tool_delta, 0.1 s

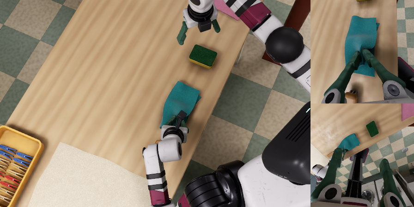R 59 1004 568, 0 100 0, 95 0 32, 100. L -14 1310 390, 9 72 68, 99 0 -14, 5. Camera 2216, -7 94 33, 100 7 0

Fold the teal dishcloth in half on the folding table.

R500500500 L496498497496500504501
